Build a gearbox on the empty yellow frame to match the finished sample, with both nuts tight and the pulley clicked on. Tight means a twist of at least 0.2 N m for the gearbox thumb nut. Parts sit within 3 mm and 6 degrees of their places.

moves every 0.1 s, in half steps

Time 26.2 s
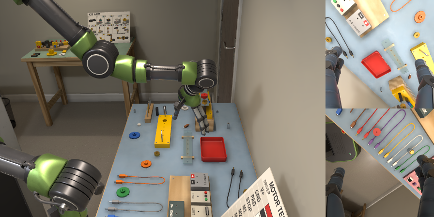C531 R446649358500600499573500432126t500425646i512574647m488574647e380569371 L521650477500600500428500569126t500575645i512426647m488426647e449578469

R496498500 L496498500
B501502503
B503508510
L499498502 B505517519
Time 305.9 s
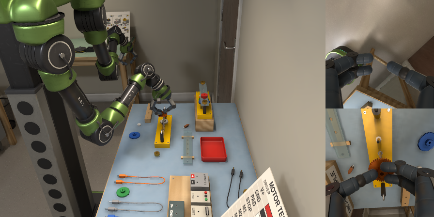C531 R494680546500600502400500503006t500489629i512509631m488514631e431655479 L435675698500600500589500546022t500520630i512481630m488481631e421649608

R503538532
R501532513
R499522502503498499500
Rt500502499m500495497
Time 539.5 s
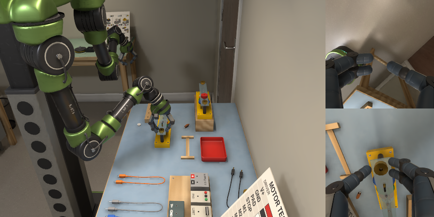C531 R493685520499600501400499510030t500476645i512523647m488524646e421659462 L435675698500600500589500546022t500520630i512481630m488481631e421649608

R500498500501456498500
R500500500500456500500
R498502499502458501500
R498500499502458501500
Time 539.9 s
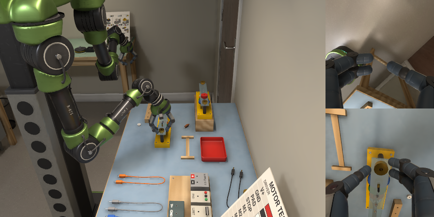C531 R493686520499600501401499484031t500476645i512523646m488524646e419660459 L435675698500600500589500546022t500520630i512481630m488481631e421649608

R498500499502456501500
R498500499500456500500
R498500499501460498500
R498500499501472498500
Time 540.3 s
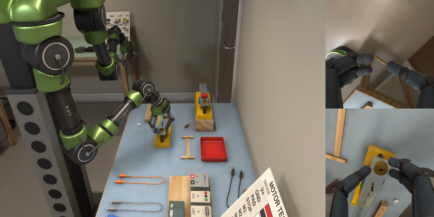C531 R493686521499600500409499459031t500476645i512523646m488524646e418660458 L435675698500600500589500546022t500520630i512481630m488481631e421649608

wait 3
R498498499
hold
Rt500504500i500496500m500496500
hold
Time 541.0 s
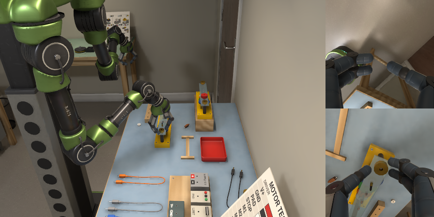C531 R493686521499600500410499456027t500477645i512522646m488522646e418660457 L435675698500600500589500546022t500520630i512481630m488481631e421649608

Ri500496500m500496500
Rt500504500i500496500m500496500
Ri500496500m500496500
Rt500504500i500501500m500496500
Rt500499500i500501500m500495500
Rt500501500i500498500m500499500
Rt500505499i500495499m500497499
Rt500504499
hold
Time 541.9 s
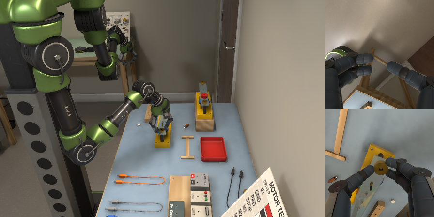C531 R493686521499600500410499456018t500482645i512518646m488517646e418660457 L435675698500600500589500546022t500520630i512481630m488481631e421649608

Rt500504499
Rt500504498i500495498m500496498
hold
Rt500505498i500494498m500495498
Rm500495499
R499498497500502500500t500506499
R499498497500514500500
R501498498500528500500t500506498
R501498498500538500500
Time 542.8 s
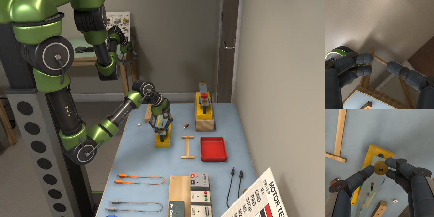C531 R493686521499600501407499463018t500483645i512518646m488517647e418660457 L435675698500600500589500546022t500520630i512481630m488481631e421649608

R499498497500542500500m500494498
R499498497500544500500
R499498497500544500500t500506498i500494499
R499498497500544500500
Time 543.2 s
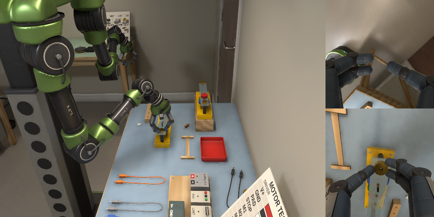C531 R493686520499600501401499488017t500483645i512518646m488517647e419660459 L435675698500600500589500546022t500520630i512481630m488481631e421649608

R497498497500544500500i500494498
R500498496500544500500
R500500496500544500500t500507498i500494498
R500498496498542499500
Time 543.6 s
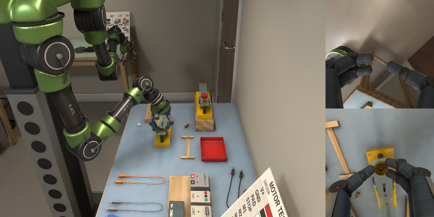C531 R493686520499600502401499514017t500483645i512518646m488517647e421659462 L435675698500600500589500546022t500520630i512481630m488481631e421649608

R499498497498542499500i500493498m500493498
R500500496500544500500
R498500495500544500500
R498498495500544500500
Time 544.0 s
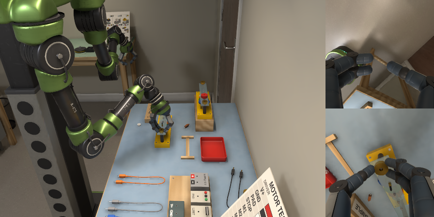C531 R493686520500600502408499539017t500483645i512518647m488517647e423659465 L435675698500600500589500546022t500520630i512481630m488481631e421649608

R499500497500544500500
R499500497500544500500
R497498497500540500500
R497498497500528500500
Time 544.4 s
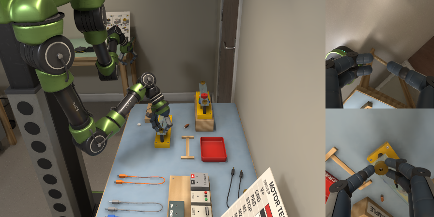C531 R493686520500600502421499562017t500483645i512518647m488517647e426658468 L435675698500600500589500546022t500520630i512481630m488481631e421649608

hold
hold
hold
R499500497500486500500t500505498i500495498m500494498
